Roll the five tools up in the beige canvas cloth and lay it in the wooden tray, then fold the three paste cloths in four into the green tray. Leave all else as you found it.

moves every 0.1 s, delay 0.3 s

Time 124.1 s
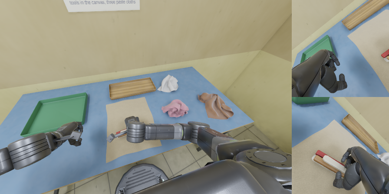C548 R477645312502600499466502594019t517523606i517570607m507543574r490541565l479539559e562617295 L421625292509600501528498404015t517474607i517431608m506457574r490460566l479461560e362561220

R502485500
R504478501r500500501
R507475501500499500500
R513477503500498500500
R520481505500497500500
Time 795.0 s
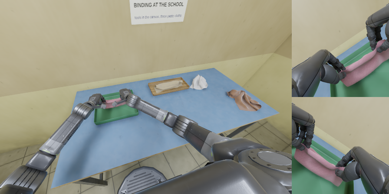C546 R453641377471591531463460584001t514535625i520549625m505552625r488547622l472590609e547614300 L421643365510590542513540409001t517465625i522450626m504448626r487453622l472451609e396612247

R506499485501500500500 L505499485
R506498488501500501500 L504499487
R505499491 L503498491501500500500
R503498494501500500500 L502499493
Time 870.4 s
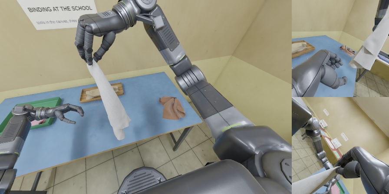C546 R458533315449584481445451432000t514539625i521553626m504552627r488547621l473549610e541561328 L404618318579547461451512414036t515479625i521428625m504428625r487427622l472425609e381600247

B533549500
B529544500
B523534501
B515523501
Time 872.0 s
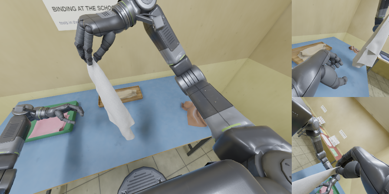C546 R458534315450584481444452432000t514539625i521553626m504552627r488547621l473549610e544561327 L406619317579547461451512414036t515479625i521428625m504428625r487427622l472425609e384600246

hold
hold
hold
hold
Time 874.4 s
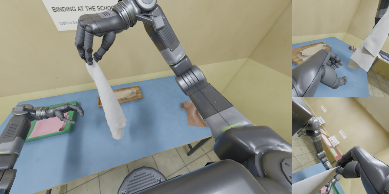C546 R458534315450584481444452432000t514539625i521553626m504552627r488547621l473549610e544561327 L405619317579547461451512414036t515479625i521428625m504428625r487427622l472425609e383600246

hold
hold
hold
hold
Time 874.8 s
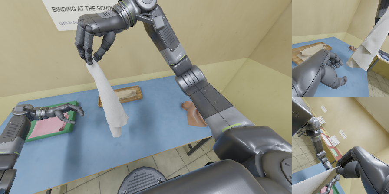C546 R458534315450584481444452432000t514539625i521553626m504552627r488547621l473549610e544561327 L405619317579547461451512414036t515479625i521428625m504428625r487427622l472425609e383600246

hold
hold
hold
hold
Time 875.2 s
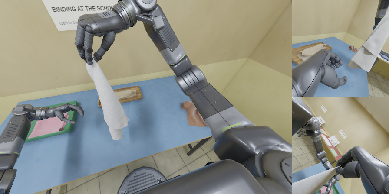C546 R458534315450584481444452432000t514539625i521553626m504552627r488547621l473549610e544561327 L405619317579547461451512414036t515479625i521428625m504428625r487427622l472425609e383600246

hold
hold
hold
hold
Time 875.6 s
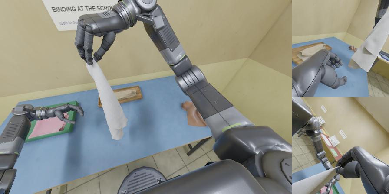C546 R458534315450584481444452432000t514539625i521553626m504552627r488547621l473549610e544561327 L405619317579547461451512414036t515479625i521428625m504428625r487427622l472425609e383600246

hold
hold
hold
hold
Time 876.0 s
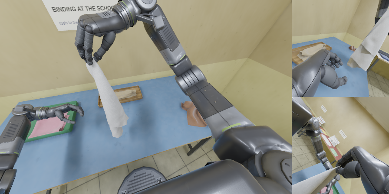C546 R458534315450584481444452432000t514539625i521553626m504552627r488547621l473549610e544561327 L405619317579547461451512414036t515479625i521428625m504428625r487427622l472425609e383600246

hold
hold
hold
hold
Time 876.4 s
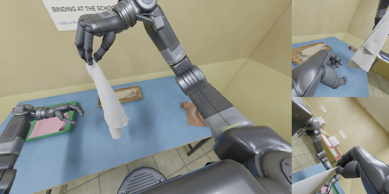C546 R458534315450584481444452432000t514539625i521553626m504552627r488547621l473549610e544561327 L405619317579547461451512414036t515479625i521428625m504428625r487427622l472425609e383600246

hold
hold
hold
hold
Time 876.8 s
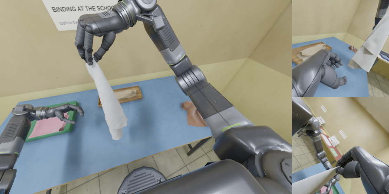C546 R458534315450584481444452432000t514539625i521553626m504552627r488547621l473549610e544561327 L405619317579547461451512414036t515479625i521428625m504428625r487427622l472425609e383600246

hold
hold
hold
hold
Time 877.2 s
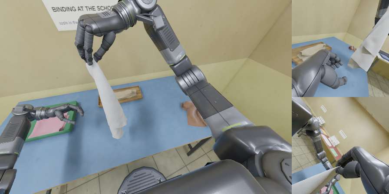C546 R458534315450584481444452432000t514539625i521553626m504552627r488547621l473549610e544561327 L405619317579547461451512414036t515479625i521428625m504428625r487427622l472425609e383600246

hold
hold
hold
hold
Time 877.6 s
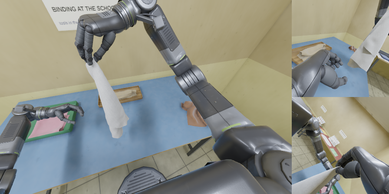C546 R458534315450584481444452432000t514539625i521553626m504552627r488547621l473549610e544561327 L405619317579547461451512414036t515479625i521428625m504428625r487427622l472425609e383600246

hold
hold
hold
hold
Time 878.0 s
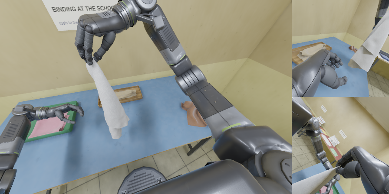C546 R458534315450584481444452432000t514539625i521553626m504552627r488547621l473549610e544561327 L405619317579547461451512414036t515479625i521428625m504428625r487427622l472425609e383600246

hold
hold
hold
hold
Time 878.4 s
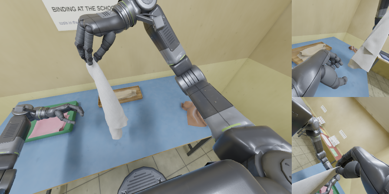C546 R458534315450584481444452432000t514539625i521553626m504552627r488547621l473549610e544561327 L405619317579547461451512414036t515479625i521428625m504428625r487427622l472425609e383600246

hold
hold
hold
hold
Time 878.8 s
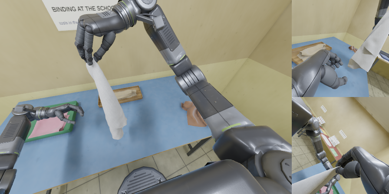C546 R458534315450584481444452432000t514539625i521553626m504552627r488547621l473549610e544561327 L405619317579547461451512414036t515479625i521428625m504428625r487427622l472425609e383600246

hold
hold
hold
hold
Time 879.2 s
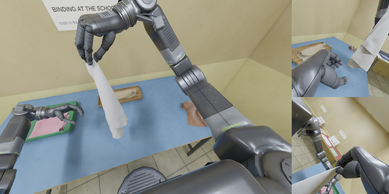C546 R458534315450584481444452432000t514539625i521553626m504552627r488547621l473549610e544561327 L405619317579547461451512414036t515479625i521428625m504428625r487427622l472425609e383600246

hold
hold
hold
hold
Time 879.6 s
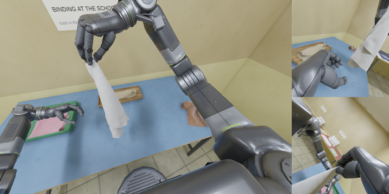C546 R458534315450584481444452432000t514539625i521553626m504552627r488547621l473549610e544561327 L405619317579547461451512414036t515479625i521428625m504428625r487427622l472425609e383600246

hold
hold
hold
hold
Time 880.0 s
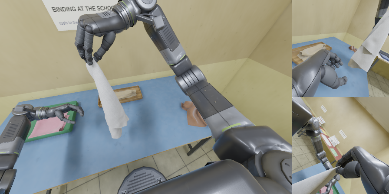C546 R458534315450584481444452432000t514539625i521553626m504552627r488547621l473549610e544561327 L405619317579547461451512414036t515479625i521428625m504428625r487427622l472425609e383600246

hold
hold
hold
hold
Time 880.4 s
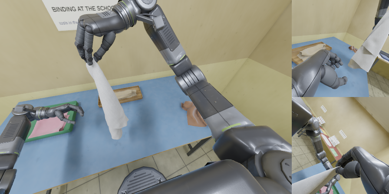C546 R458534315450584481444452432000t514539625i521553626m504552627r488547621l473549610e544561327 L405619317579547461451512414036t515479625i521428625m504428625r487427622l472425609e383600246

hold
hold
hold
hold
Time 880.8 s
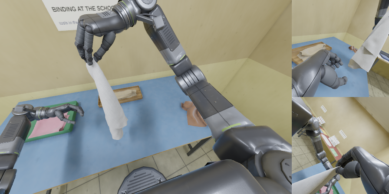C546 R458534315450584481444452432000t514539625i521553626m504552627r488547621l473549610e544561327 L405619317579547461451512414036t515479625i521428625m504428625r487427622l472425609e383600246

hold
hold
hold
hold
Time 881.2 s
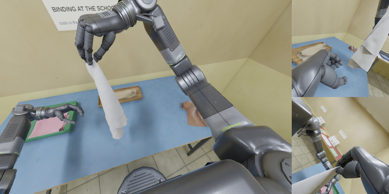C546 R458534315450584481444452432000t514539625i521553626m504552627r488547621l473549610e544561327 L405619317579547461451512414036t515479625i521428625m504428625r487427622l472425609e383600246

hold
hold
hold
hold
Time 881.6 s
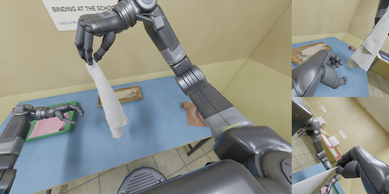C546 R458534315450584481444452432000t514539625i521553626m504552627r488547621l473549610e544561327 L405619317579547461451512414036t515479625i521428625m504428625r487427622l472425609e383600246

hold
hold
hold
hold
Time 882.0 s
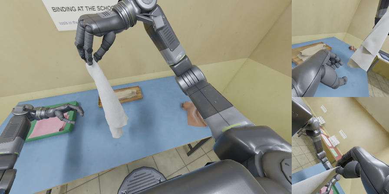C546 R458534315450584481444452432000t514539625i521553626m504552627r488547621l473549610e544561327 L405619317579547461451512414036t515479625i521428625m504428625r487427622l472425609e383600246

hold
hold
hold
hold
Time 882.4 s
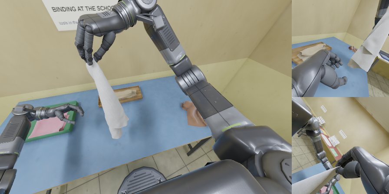C546 R458534315450584481444452432000t514539625i521553626m504552627r488547621l473549610e544561327 L405619317579547461451512414036t515479625i521428625m504428625r487427622l472425609e383600246

hold
hold
hold
hold
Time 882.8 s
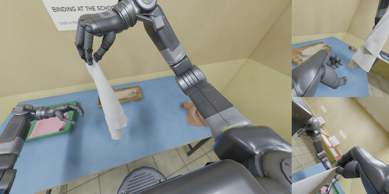C546 R458534315450584481444452432000t514539625i521553626m504552627r488547621l473549610e544561327 L405619317579547461451512414036t515479625i521428625m504428625r487427622l472425609e383600246

hold
hold
hold
hold
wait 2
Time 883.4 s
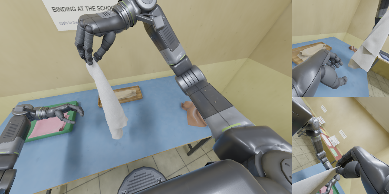C546 R458534315450584481444452432000t514539625i521553626m504552627r488547621l473549610e544561327 L405619317579547461451512414036t515479625i521428625m504428625r487427622l472425609e383600246

hold
hold
hold
hold
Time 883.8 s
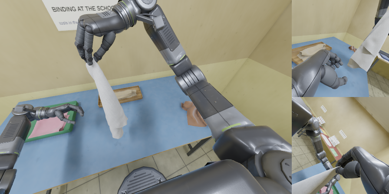C546 R458534315450584481444452432000t514539625i521553626m504552627r488547621l473549610e544561327 L405619317579547461451512414036t515479625i521428625m504428625r487427622l472425609e383600246

hold
hold
hold
hold
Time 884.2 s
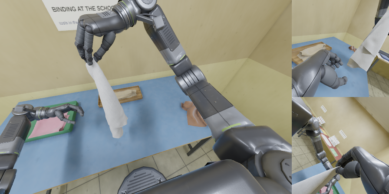C546 R458534315450584481444452432000t514539625i521553626m504552627r488547621l473549610e544561327 L405619317579547461451512414036t515479625i521428625m504428625r487427622l472425609e383600246

hold
hold
hold
hold
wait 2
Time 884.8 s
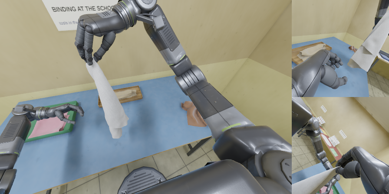C546 R458534315450584481444452432000t514539625i521553626m504552627r488547621l473549610e544561327 L405619317579547461451512414036t515479625i521428625m504428625r487427622l472425609e383600246

L507499502500501500500t500502500i500498500m500498500r500498500l500498500
L514500505499502500500
L522501508499504500500
L526501510499505501500
L528502512499506501500
L528502513499506500500
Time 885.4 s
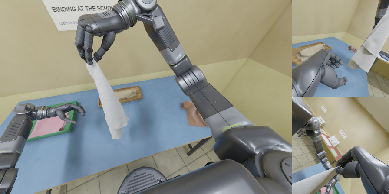C546 R458534315450584481444452432000t514539625i521553626m504552627r488547621l473549610e544561327 L409619319579546459449512415039t515480625i521426625m504426625r487426622l472424609e385600249

L529502512499505500500
L529502511499505500500
L530502510499505501500
L530502510499505501500
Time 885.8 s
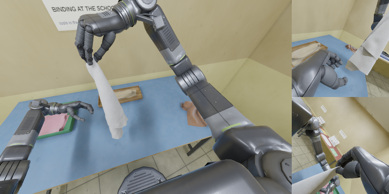C546 R458534315450584481444452432000t514539625i521553626m504552627r488547621l473549610e544561327 L417620323575546453443510418040t515480625i521426625m504426625r487425622l472424609e389600254

L530502509499505501500
L530502509499505500500
L530503508499505500500
L529502508500505501500
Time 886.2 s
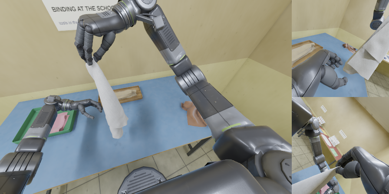C546 R458534314450584481444452432000t514539625i521553626m504552627r488547621l473549610e543561327 L428621327572546447437509422040t515480625i521426625m504426625r487425622l472424609e395601261

L526503507500504501500
L523502506500503501500
L518501504500502500500
L512499502500502500500
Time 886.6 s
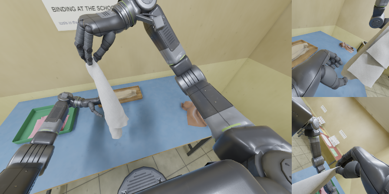C546 R458534314450584481444452432000t514539625i521553626m504552627r488547621l473549610e543561327 L440623331567545441431507428040t515480625i521426625m504426625r487425622l472424609e403601268

L506499500
hold
L501499499
hold
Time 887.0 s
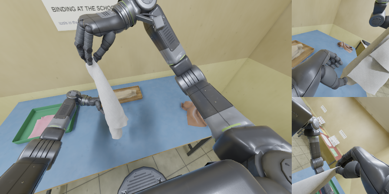C546 R458534314450584481444452432000t514539625i521553626m504552627r488547621l473549610e543561327 L446623332565545439429507430040t515480625i521426625m504426625r487425622l472424609e406600271

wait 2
L502499496
L504500492
L505500487e492508487
L506499485
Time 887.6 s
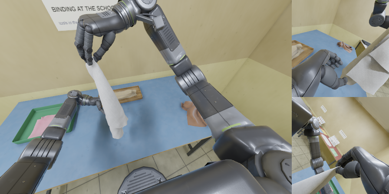C546 R458534314450584481444452432000t514539625i521553626m504552627r488547621l473549610e543561327 L447624332565545439429507430040t515480625i521426625m504426625r487425622l472424609e406600271

L506500484
L507501485
L506501486
L505500488
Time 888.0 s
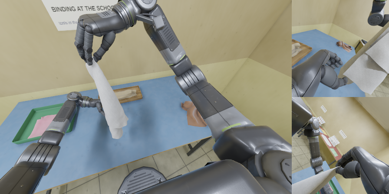C546 R458534314450584481444452432000t514539625i521553626m504552627r488547621l473549610e543561327 L449624328565545439429507430040t515480625i521426625m504426625r487425622l472424609e403604265

L504499491
L503499493
L502499496
hold
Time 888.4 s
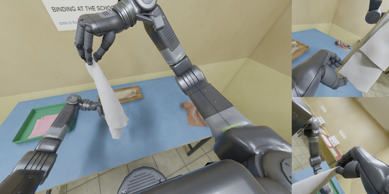C546 R458534314450584481444452432000t514539625i521553626m504552627r488547621l473549610e543561327 L450624323565545439429507430040t515480625i521426625m504426625r487425622l472424609e401607260

hold
hold
hold
hold
hold
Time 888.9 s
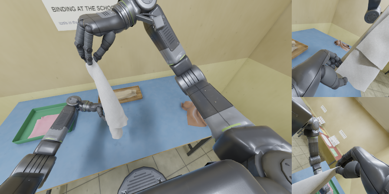C546 R458534314450584481444452432000t514539625i521553626m504552627r488547621l473549610e543561327 L451624322565545439429507430040t515480625i521426625m504426625r487425622l472424609e401608259

Lt500494500i500504500m500505500r500506500l500505500
hold
Lt500494500i500504500m500505500r500506500l500505500
Lt500495500i500504500m500506500r500506500l500505500
Lt500496500i500504500m500505500r500506500l500505500
Lt500495500i500504500m500506500r500506500l501505500
Lt500495500i500504500m500506500r500506500l501505500
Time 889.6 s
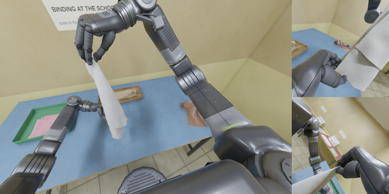C546 R458534314450584481444452432000t514539625i521553626m504552627r488547621l473549610e543561327 L451624322565545439429507430029t515474625i521430625m504431625r487431622l472429609e401608259

Lt500495500i500504500m500506500r500506500l500505500
Lt500495500i500504500m500506500r500506500l500505500
Lt500495500i500505500m500506500r500506500l500505500
Lt500495500i500505500m500506500r500506500l500505500
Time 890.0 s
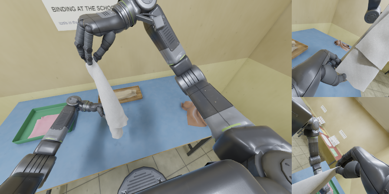C546 R458534314450584481444452432000t514539625i521553626m504552627r488547621l473549610e543561327 L451624322565545439429507430017t515469625i521435625m504438626r487439622l473435609e401608259

Lt500495500i500505500m500506500r500506499l500505500
Lt500495500i500505500m500506500r500506499l500505500
Lt500495500i500505500m500506500r500506500l500505500
Lt500494500i500505500m500505500l500505500
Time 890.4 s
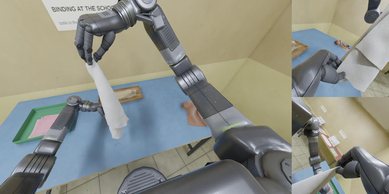C546 R458534315450584481444452432000t514539625i521553626m504552627r488547621l473549610e543561327 L451624322565545439429507430003t515462625i521441625m504446626r487447622l472442609e401608259

Lt500494500i500505500l500506500
Lt500493499i500506499
Lt500496499i500507499
Lt500491498i500504499m501504498
